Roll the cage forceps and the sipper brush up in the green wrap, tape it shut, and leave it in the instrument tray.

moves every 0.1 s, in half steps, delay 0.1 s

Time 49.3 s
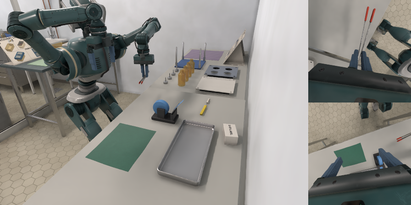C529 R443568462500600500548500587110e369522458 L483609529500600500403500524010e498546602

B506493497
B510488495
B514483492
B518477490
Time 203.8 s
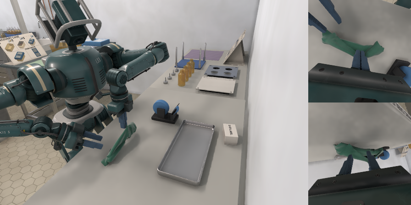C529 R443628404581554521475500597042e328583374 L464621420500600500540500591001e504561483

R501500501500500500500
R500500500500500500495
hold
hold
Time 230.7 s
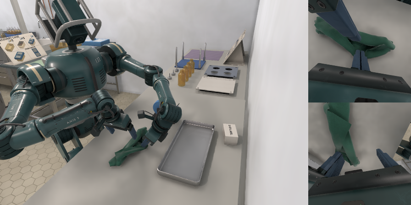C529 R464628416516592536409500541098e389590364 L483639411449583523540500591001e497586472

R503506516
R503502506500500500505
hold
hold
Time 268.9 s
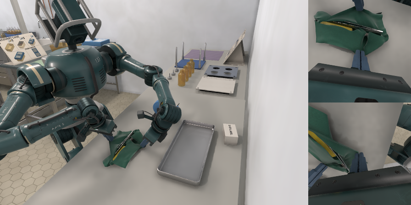C529 R448636419517592535409501541002e375594362 L482639411448582523541500591001e497586472

L499502501
L499502501
L497502503
L497502503500500500514
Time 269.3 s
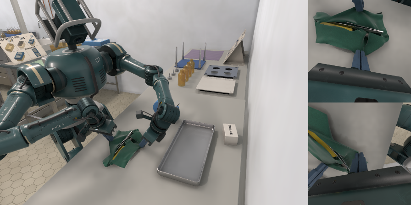C529 R448636419516592536409500540002e375594362 L481639412448582523541500591001e498586473

L500500500500500500507
L500500500
hold
L500500500499500499509
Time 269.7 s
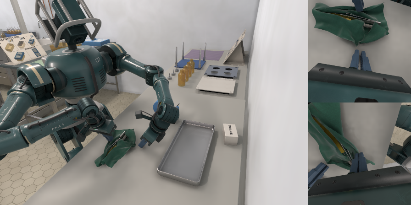C529 R448637419515592536408500540002e375594362 L481639412448582523541500591007e498586473

hold
hold
hold
L500498500
L501492501
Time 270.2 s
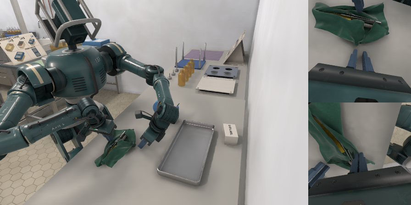C529 R448636419516592536409500540002e375594362 L481639412449583523541500591016e498586473

L503484503
L506478503500500500505
L507478505501500501504
L505480506
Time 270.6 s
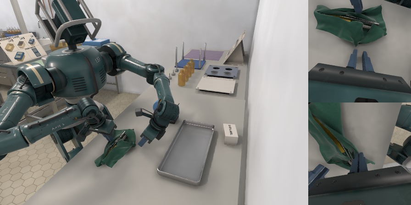C529 R448636419516592536409500540002e375594362 L482635412448583523541500591020e499584474

L504482504500498500500
L498486504501490499500
L491492505501482499500
L490498507501476499500
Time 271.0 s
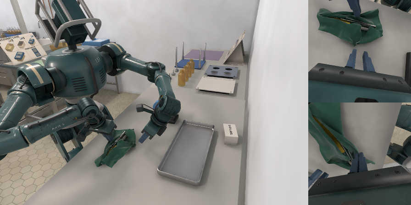C529 R448636419516592536409500540002e375594362 L481632413447583520535499594020e502583477

L491500508499476499500
L491500508499476499500
L490498507501476499500
L490498507501476499500
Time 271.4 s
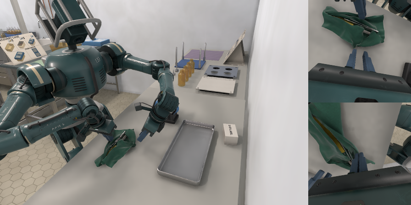C529 R448636419516592536409500540002e375594362 L480632415446583512520499598020e507583484

L490498507501476499500
L493498507500476500500e520490531
Re499496499 L493496507500476500504e518490532
L493496507501476499500
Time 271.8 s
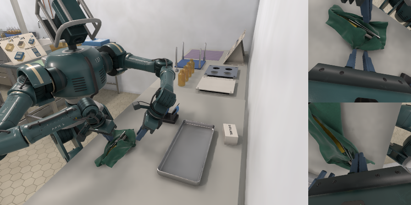C529 R448637419516592536409500540002e375594362 L478632416445584503503498600020e511582490

L490496507501476499500
L490500507500476497497
L490498507499476499500
L491498508500476500500
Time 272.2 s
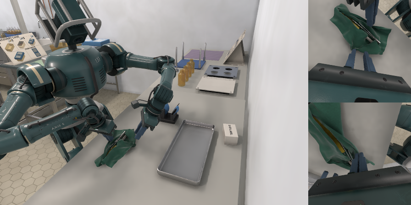C529 R448637419516592536409500540002e375593362 L476631417447585494485498599021e514581496

L491498508501476499500
L493498507501476499500
L493498507501476499500
L493498507499476499500
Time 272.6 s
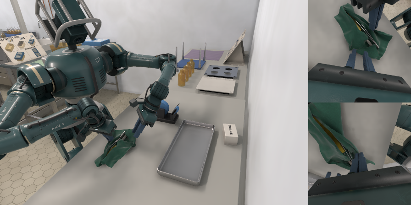C529 R448636419516592536409500540002e375593362 L474631419450585484466497594021e516580501

L491496508499476499500
L491498508501476499500
L491498508501476499504
L493498507501476499500
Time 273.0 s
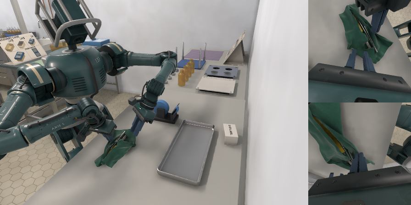C529 R448636419516592536409500540002e375593362 L472630420455586476450498587024e518577506

L493498507501476499500
L493498507501476499497
L493498507499476499500e502478514
L493498507499476499500
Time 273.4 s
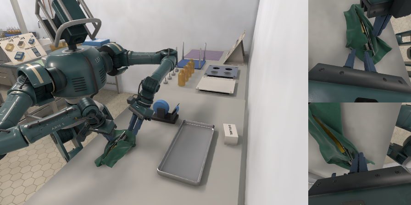C529 R448637419516592536409500540002e375593362 L471630421460586470437498578022e519574509

L491498508501478499500
L494498508501476499500
L494498508501476499500
L494498508500476497504
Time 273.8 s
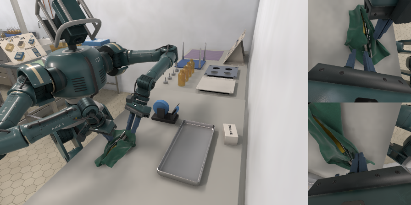C529 R448636419516592536409500540002e375594362 L469630423466587464425499566022e519570511

L494498508500478497500
L497498506500486500497
hold
L500500500
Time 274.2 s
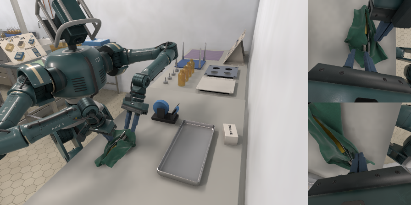C529 R448636419516592536409500540002e375594362 L468629424472587460417499556023e519568512

hold
hold
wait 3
L498500504501490499500
L494500508500480497500
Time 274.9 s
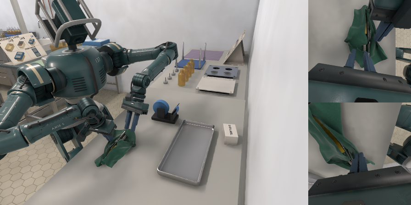C529 R448636419516592536409500540002e375594362 L468629425474588459415499552023e518568512

L492498510500476497500
L493498507500478500500
L496498504500486500500
hold
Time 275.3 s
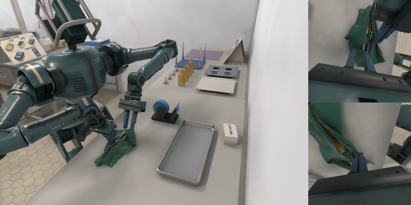C529 R448636419516592536409500540002e375594362 L467629426480588456409500541023e518565512

hold
hold
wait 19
L496502501501500499500
L493506504504500499497
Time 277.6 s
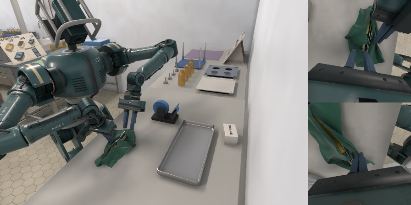C529 R448636419516592536409500540002e375594362 L467629426480588456409500541023e518565512

L488508505504500499507
L487508506504498499497
L483510508504500499500e494490484
L481510506506500497500e494488481
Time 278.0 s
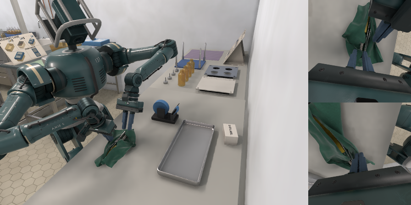C529 R448636419516592536409500540002e375594362 L463631427481590459409500541017e517564509

L481510506
L483508505503500497497
L484508506504500499500
L487506504504500499500
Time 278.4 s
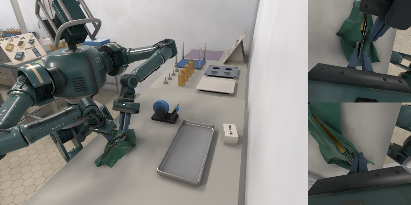C529 R448636419516592536409500540002e375593362 L460633428483591462409500541014e516563506

L491506502
L497508500
L500512500
L501512499
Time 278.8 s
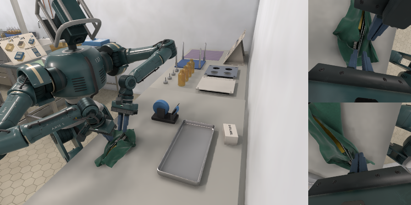C529 R448636419516592536409500540002e375593362 L459634429483591463409500541014e516564504

L499512499
L499508499
L497506500
L499506501
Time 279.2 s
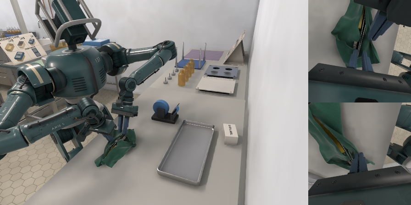C529 R448636419516592536409500540002e375593362 L459636428483591463409500541014e516565504

L497506503
L496506504
L494506503
L496506501
